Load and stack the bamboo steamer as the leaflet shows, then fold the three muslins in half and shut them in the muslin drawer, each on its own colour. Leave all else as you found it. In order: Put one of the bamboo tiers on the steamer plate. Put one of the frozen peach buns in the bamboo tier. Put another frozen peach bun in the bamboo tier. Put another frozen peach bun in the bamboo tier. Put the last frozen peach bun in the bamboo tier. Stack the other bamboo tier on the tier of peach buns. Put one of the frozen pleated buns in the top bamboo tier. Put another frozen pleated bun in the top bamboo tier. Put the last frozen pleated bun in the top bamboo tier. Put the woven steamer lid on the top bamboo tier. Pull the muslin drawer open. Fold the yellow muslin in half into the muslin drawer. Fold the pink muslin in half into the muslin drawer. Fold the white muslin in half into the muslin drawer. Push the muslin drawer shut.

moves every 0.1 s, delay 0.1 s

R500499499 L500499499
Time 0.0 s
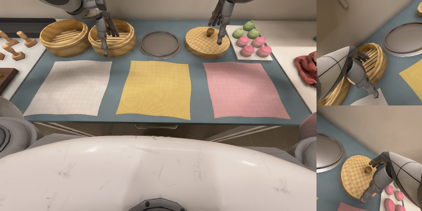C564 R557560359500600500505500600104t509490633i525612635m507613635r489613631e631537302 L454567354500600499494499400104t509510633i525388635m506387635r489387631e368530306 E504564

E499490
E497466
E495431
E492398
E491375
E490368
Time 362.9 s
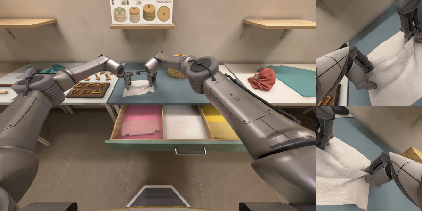C546 R487621423499600502499498600000t518547633i525563635m506562635r489562631e541548332 L444622422500600501500501400036t512490635i525439635m506439635r489438631e397558322 E500546

Rt501503500 Lt500498501
Rt500499500 Lt500502500
Rt500499500
Lt503482499
Lt503480499
hold
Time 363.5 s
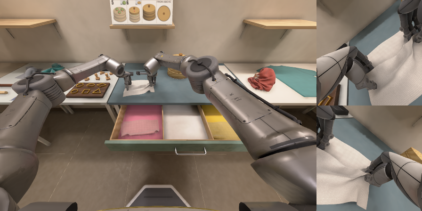C546 R487621423499600502499498600001t518546633i525562635m506562636r489562631e541548331 L444622422500600501500501400033t512488635i525439635m506439635r489438631e397558322 E500546

hold
hold
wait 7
L501501501
hold
L500500500t501492499
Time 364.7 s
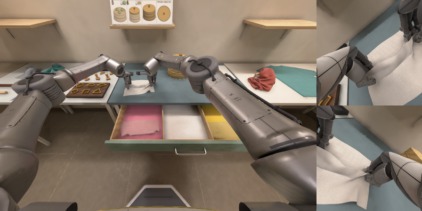C546 R487622424499600502499498600001t518546633i525562635m506562636r489562631e541548332 L444622423500600501500501400023t514477635i525439635m506439635r489438631e397558322 E500546

Lt501492499
Lt501492499
Lt502491498
Lt502490498
Lt501492498
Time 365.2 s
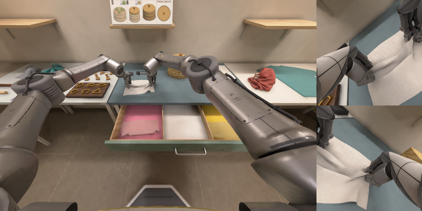C546 R487621423500600502499498600000t518545633i525562635m506562635r489562631e541548331 L443622422499600502500502400011t516466633i525439635m506439635r489438631e397558321 E500546

Lt500500502
Lt501491501
Lt502490500
Lt502486498
Lt501492499
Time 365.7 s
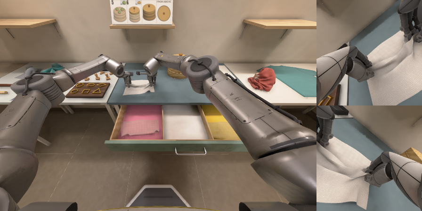C546 R487622423500600502499498600001t518545633i525562635m506562635r489562631e541548331 L443622422499600502500502400000t518455634i525439635m506439635r489438631e397558321 E500546

Lt501497499
Lt500499499
hold
hold
Lt500499500
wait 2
Rt500498501i500498500m500497500r500498500 Lt500501501i500503500m500503500r500503500
Rt500501501i500496500m500495500r500495500 Lt500498501i500506500m500505500r500505500
Ri500495500m500499500 Lm500505500r500505500
Rt500503501i500495500r500495500 L501500499t501495500i500508499m500506499r500505500
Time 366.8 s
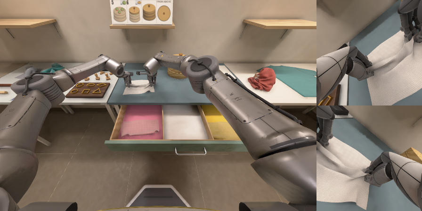C546 R487621423500600502499498600000t518544634i525561635m506561636r489560631e541548331 L443622422500600502500502400000t518455635i525439636m506440636r489441632e397558321 E500546

Rt501504500i499494499r500495500 Lt500498499i499509498m500507499r500505500
Rt500502500i499492499r500495500 Li499507498m500507499r500505500
Rt501510496i498491497m500495498r500497500 Lt502487496i497509497m500505497
Rt503522491i496485494m500491497 Lt503474491i496513495m499507496
R501502497t504533484i495479490m499488495 L501500498t505463484i495518492m499510494
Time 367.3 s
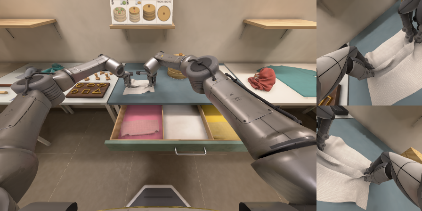C546 R487621423499600502499498600000t518545635i526559637m507562636r489553631e541548331 L443621423500600502500502400000t517458636i525444636m507444636r489448632e397558321 E500546

R502500497t504533484 L501498499t505463483i495520491m499510494
R503496497t504533484 L501495499t505463483
R503492497t504532484 L501491499t505464483i493520491m499511494
R503487497501500500500t504532484 L501486499501500500500t504465484
R502484496t504532484 L502483499t504465484
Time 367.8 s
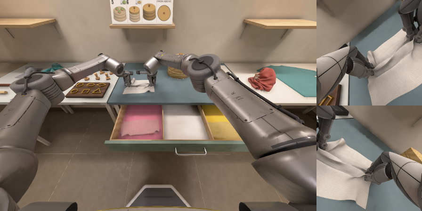C546 R488620422499600502499498600000t518546635i522561637m506559635r489552631e543545331 L444619422499600502500502400000t518454635i527443637m506443636r489449632e397556321 E500546

R501482497501500500500t504532484 L502483499501500500500t504465484
R501483498t504532484 L501484498501500500500t504465484
R500484497501500500500t504532484 L500486498t504465484
R500485496t504532484 L499486498501500500500t504465484
R501486496501500500500t504532484 L500486498t504465484
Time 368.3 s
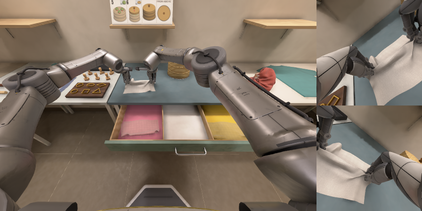C546 R487612422499600504499496600000t518546635i522561637m506559635r489552631e545539331 L444612422500600503501503400000t518453635i528443637m506443637r489449632e395553320 E500546

R502488497t504532484 L500487498t504465484
R503490497t504532484 L501491499t504465483
R502494497t504532484 L501495499t504465483
Rt504532484 L501497499t504466483
Rt504532484 Lt504466483
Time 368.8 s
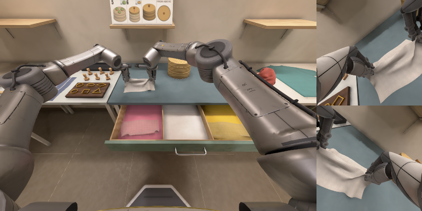C546 R488608422500600504499496600000t518546635i522561637m506559635r489552631e546536331 L443608422500600504500504400000t518453635i528443637m506443637r489449632e395551320 E500546

Rt504532484 Lt504466483
Rt504532484 Lt504465484
Rt504532484 Lt504465484
Rt504532484 Lt504465484
Rt504532484 Lt504465483
Rt504532484 Lt504466483
Rt504532484 Lt504466483
Rt504532484 Lt504466483
Rt504532484 Lt504465484
Rt504532484 Lt504465484
Rt504532484 Lt504465484
Rt504532484 Lt504465483
Rt504532484 Lt504466483
Rt504532484 Lt504466483
Rt504532484 Lt504466483
Rt504532484 Lt504465484
Rt504532484 Lt504465484
Rt504532484 Lt504465484
Rt504532484 Lt504465483
Rt504532484 Lt504466483
Rt504532484 Lt504466483
Rt504532484 Lt504466483
Rt504532484 Lt504465484
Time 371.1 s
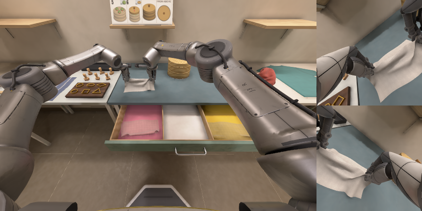C546 R488608421500600504499496600000t518546635i522561637m506559635r489552631e546536331 L443608422500600504500504400000t518453635i528443637m506443637r489449632e395551320 E500546

Rt504532484 Lt504465484
Rt504532484 Lt504465484
Rt504532484 Lt504465483
Rt504532484 Lt504466483
Rt504532484 Lt504466483
Rt504532484 Lt504466483
Rt504532484 Lt504465484
Rt504532484 Lt504465484
Rt504532484 Lt504465484
Rt504532484 Lt504465483
Rt504532484 Lt504466483
Rt504532484 Lt504466483
Rt504532484 Lt504466483
Rt504532484 Lt504465484
Rt504532484 Lt504465484
Rt504532484 Lt504465484
Rt504532484 Lt504465483
Rt504532484 Lt504466483
Rt504532484 Lt504466483
Rt504532484 Lt504466483
R501498498t504532484 L501498498501500500500t504465484
R501495499501500500500t504532484 L501495499t504465484
R501491499t504532484 L500490499t504465484
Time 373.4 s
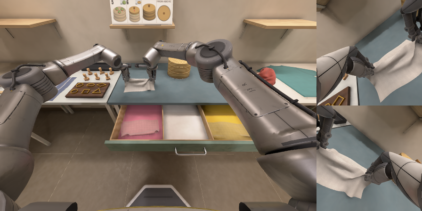C546 R488607421500600504499496600000t518546635i522561637m506559635r489552631e546536331 L443607422500600505500505400000t518453635i528443637m506443637r489449632e394551320 E500546

R502485498501500500500t504532484 L500484499501500500500t504465483
R503479496502500500500t504532484 L500479497502500500500t504466483
R504475494t504532484 L501476496502500500500t504466483
R506474492502500500500t504532484 L502474494502500501500t504466483
R507474488502500500500t504532484e509477496 L503474491503500501500t504465484
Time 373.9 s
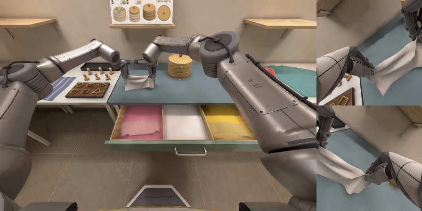C546 R488600421500600507499493600000t518546635i522561637m506559635r489552631e548530331 L443600422500600507500507400000t518453635i528443637m506443637r489449632e393547319 E500546

R510474485503500500500t504532484e513473495 L505475487503500500500t504465484
R511477482503500500500t504532484 L508480483503500500500t504465484
R513483482502500500500t504532484 L511485482502500500500t504465483
R515491484501500500500t504532484 L514492482t504465483
R517496485t504532484 L515496483501500500500t504465483
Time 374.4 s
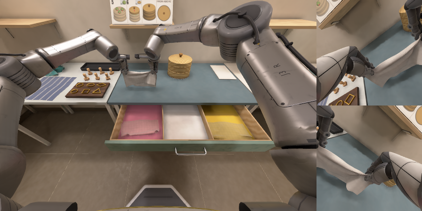C546 R493588414499599512499488599000t518546635i522561637m505559635r489552631e558514327 L447589415500599512501512401000t518453635i528443637m506443637r489449632e389541317 E500546

R518499484500500500500t504532484 L516498483t504465483
R519499482501500500500t504532484 L516497483t504466483
R521498481t504532484 L518496482501501500500t504465483
R523497480t504532484 L520496482t504465483
R524498481500501499500t504532484 L523497482t504465484
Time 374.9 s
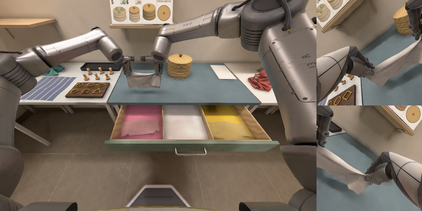C546 R502587405499599514499486599000t518546635i522561637m505559635r489552631e569506324 L455588407500599514500514401000t518453635i528443637m506443637r489449632e388539316 E500546

R525499483501501499500t504532484 L524498483500500500500t504465483
R525500483t504532484 L525498483501500500500t504465483
R525500483500500500500t504532484 L525498483t504465483
R525499482501500500500t504532484 L525498483501500501500t504465483
R524498482t504532484 L525498483t504465483
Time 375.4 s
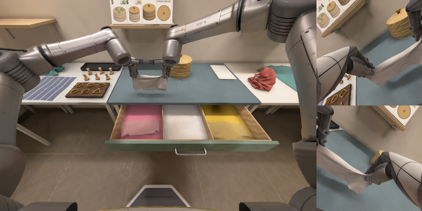C546 R513587397499599516500484599000t518546635i522561637m505559635r489552631e580501319 L467587399500599516500516401000t518453635i528443637m506443637r489449632e392538319 E500546

R524499482t504532484 L525498482501500500500t504465483
R524500482500500499500t504532484 L524499481501500500500t504465483
R523500482t504532484e517494490 L524501481t504465483
R523500482501500500500t504532484 L523501482t504465483
R522500482t504532484 L523500482501500500500t504465483
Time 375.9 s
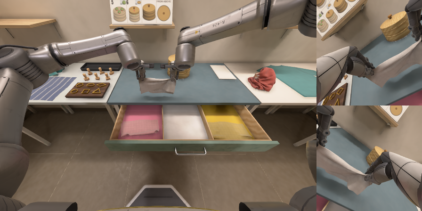C546 R525587388499598517499483598000t518546635i522561637m505559635r489552631e590497313 L479587390500599517500517401000t518453635i528443637m506443637r489449632e398537322 E500546

R523500482t504532484 L523499482t504465483
R524499483t504532484 L523500481t504465483
R525499483500500499500t504532484 L523500481t504465483
R524499482t504532484 L524500481t504465483
R524499481t504532484 L524500482t504465483e521504509
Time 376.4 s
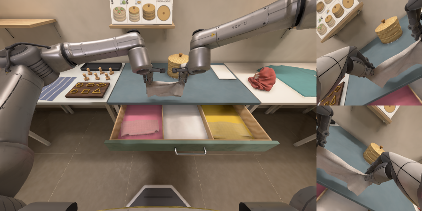C546 R537587380499598519499481598000t518546635i522561637m505558635r489552631e602495306 L491587381500598518501518402000t518453635i528443637m506443637r489449632e406536326 E500546

R523500481t504532484 L524501481t504465483
R523502482t504532484 L523501481t504465483
R522503483500500500500t504532484 L522501482t504465483
R521502484t504532484e517501486 L521501483t504465483
R520502484t504532484 L521502484501500500500t504465483
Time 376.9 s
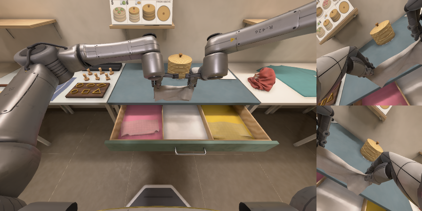C546 R548588372499598519499481598000t518546635i522561637m505559635r489552631e611496300 L501588373500598518501518402000t518453635i528443637m506443637r489449632e414537329 E500546

R519501484t504532484 L520502485t504465483
R518501485t504532484 L519502486t504465483
R518503487501500499500t504532484 L519503488t504465483
R518505489t504532484 L517504491t504465483
R517507491t504532484 L516507493t504465483
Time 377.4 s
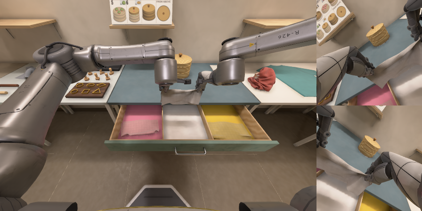C546 R558590364499598520499480598000t518546635i522561637m505559635r489552631e622497290 L513590366500598519501519402000t518453635i528443637m506443637r489449632e427537332 E500546

R517513493t504532484 L515513494t504465483
R516519493t504532484 L514519494t504465483
R514524495t504532484e506514503 L512524495t504465483
R511526496t504532484e503513507 L509526496t504465483
R505525498t504532484 L504525497t504465483
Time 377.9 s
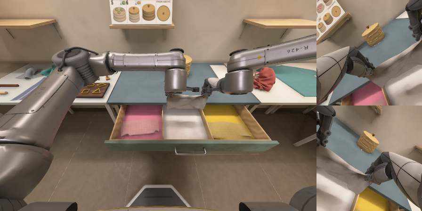C546 R567599361500598520499480598000t518546635i522561637m505558635r489552631e626503289 L520599364499598519501519402000t518453635i528443637m506443637r489449632e434543333 E500546

R501524498t504532484e499509510 L500524498t504465483e503519500
R499524499t504532484e497516515 L499524499t504465483e501520500
R498524499500501500500t504532484e498518515 L500525500t504465483
R499522500t504532484e497516515 L500523500501501500500t504465483
R499519500t504532484 L499520499t504465483
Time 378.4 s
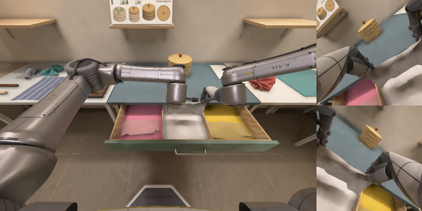C546 R568611361500598519499481598000t518546635i522561637m505558635r489552631e626509294 L522610363500598519501519402000t518453635i528443637m506443637r489449632e436550333 E500546

R499512499t504532484 L498513499t504465483
R499506498t504532484 L498508499t504465483
R500502498t504532484 L499503499t504465483
R500500499t504532484 Lt504465483
Rt504532484 Lt504465483
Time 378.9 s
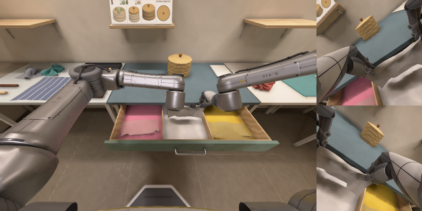C546 R568617361499598519500481598000t518546635i522561637m505558635r489552631e625513297 L522617363499598520500520402000t518453635i528443637m506443637r489449632e436554333 E500546

Rt504532484 Lt504465483
Rt504532484 Lt504465483
Rt504532484 Lt504465483
R498498500t504532484 L498499499t504465483
Rt504532484 L497498499t504465483
Rt504532484 Lt504465483
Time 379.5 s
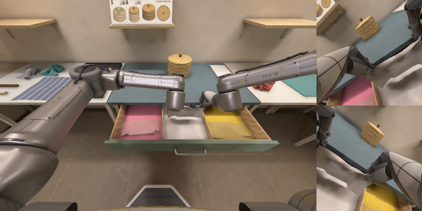C546 R568617361499598519500481598000t518546635i522561637m505558635r489552631e625513297 L522617363499598520500520402000t518453635i528443637m506443637r489449632e436554333 E500546

R499499499t504532484 Lt504465483
Rt504532484 Lt504465483
Rt504532484 Lt504465483
Rt504532484 Lt504465483
Rt504532484 Lt504465483
Rt504532484 Lt504465483
Rt504532484 Lt504465483
Rt504532484e502504500 Lt504465483
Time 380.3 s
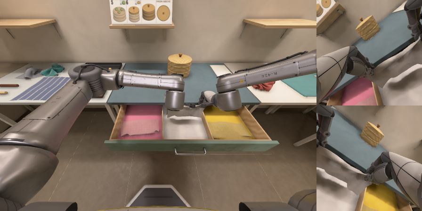C546 R567617361499598519500481598000t518546635i522561637m505558635r489552631e625513298 L521617363499598520500520402000t518453635i528443637m506443637r489449632e436554333 E500546

R499499499t504532484e511516496 Lt504465483
Rt504532484e518527492 Lt504465483
Rt504532484e522532489 Lt504465483
Rt504532484e520533489 Lt504465483
Rt504532484e518533489 Lt504465483
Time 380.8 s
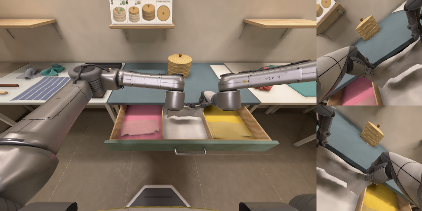C546 R567617361500598519500481598000t518546635i522561637m505558635r489552631e633525293 L521617363499598520500520402000t518453635i528443637m506443637r489449632e435554333 E500546

Rt504532484e516534489 Lt504465483
Rt504532484e513534490 Lt504465483
Rt504532484e512533490 L499499499t504465483
Rt504532484e510533491 Lt504465483
Rt504532484e509535490 Lt504465483e500500500
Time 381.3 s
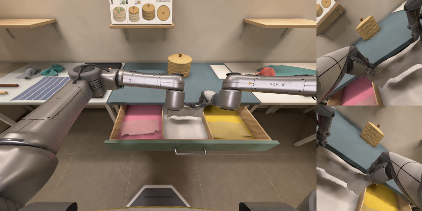C546 R567617361500598519500481598000t518546635i522561637m505558635r489552631e639538289 L521617363500598520500520402000t518453635i528443637m506443637r489449632e435554333 E500546

Rt504532484e508537490 Lt504465483
Rt504532484e507537490 Lt504465483
Rt504532484e505538490 Lt504465483
Rt504532484e503541490 Lt504465483
Rt504532484e500543490 Lt504465483
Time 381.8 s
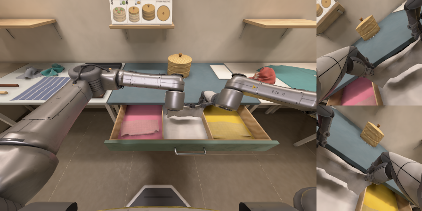C546 R567617361499598519500481598000t518546635i522561637m505558635r489552631e642556284 L521617363500598520500520402000t518453635i528443637m506443637r489449632e435554333 E500546

Rt504532484e498544490 L499499499t504465483
Rt504532484e494548490 Lt504465483
Rt504532484e491550490 Lt504465483
R499500499502500500500t504532484e491540491 L499499499501500500500t504465483
R499500499503500500500t504532484e495522494 L499499499503500500500t504465483
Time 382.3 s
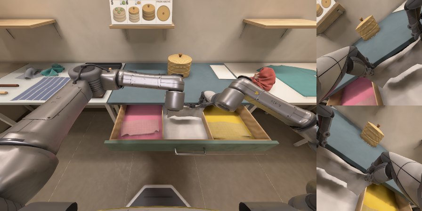C546 R567617361499598520500480598000t518547635i522561637m505559635r489552631e640582277 L521617364499598520500520402000t518453635i528443637m506443637r489449632e435554333 E500546

R499499500506500499500t504532484e500510494 L499499499506500500500t504465483
R500498500510500499500t504532484 L499500499509500500500t504465483
R500499500513500500500t504532484 L499501499512500500500t504465483
R501501500515500500500t504532484 L498501500515500500500t504465483e512491501
R500501500515500500500t504532484 L498500500516500500500t504465483e517485501
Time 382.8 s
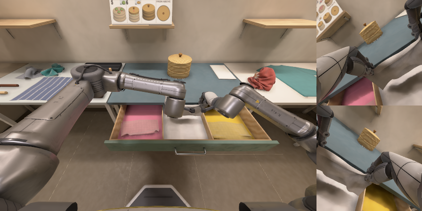C546 R568617362499594534500466594000t518546635i522561637m505558635r489552631e640585273 L521617364500594533500533406000t518453635i528443637m506443637r489449632e437554333 E500546

R497500501515499500500t504532484e486548474 L498499501514500500500t504465483e519482501
R494498502512499500500t504532484e460587465 L498499500511500500500t504465483e517485500
R498501501508500500500t504532484e437604460 L498499500507500500500t504465484e514489500
R504501499504502499500t504532484e443576469 L499498500504499500500t504465484
R504502498502502499500t504532484e468537484 L499500499t504465484
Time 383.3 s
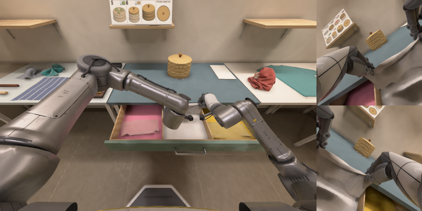C546 R567617364498586551499449586000t518546635i522561637m505558635r489552631e628614259 L520617366500586551500551414000t518453635i528443637m506443637r489449632e445547334 E500546

Rt504532484 Lt504465483
R500500500t504532484 Lt504465483
Rt504532484 Lt504465483
Rt504532484 Lt504465483
Rt504532484 Lt504465483
